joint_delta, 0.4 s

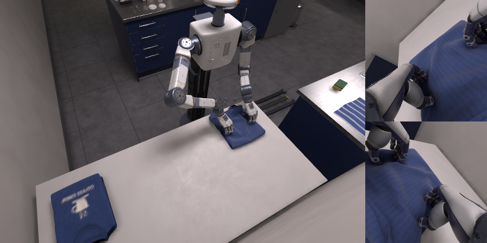R joints 73 37 -121 115 12 -53 92, 442 -87 25, 1 0 -100, 92 40 1, 46, tips 15 18 124, 20 79 125, 4 78 125, -12 78 122, -28 79 110. L joints -1 14 -33 116 -11 -76 38, 438 100 23, 1 0 -100, -100 -3 -1, 46, tips 15 -16 124, 21 -77 125, 4 -77 125, -13 -78 122, -28 -80 110. Torso joints 778. Base. Camera 1020 -689 1183, -53 25 -81, 43 90 0

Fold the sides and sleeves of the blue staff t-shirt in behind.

R471515500545463457513502t501497500i501498500m499499500r500499500l500499500 L453510489539474498511501t501502501i500500501m499500500r500501500l500501500 B500500500
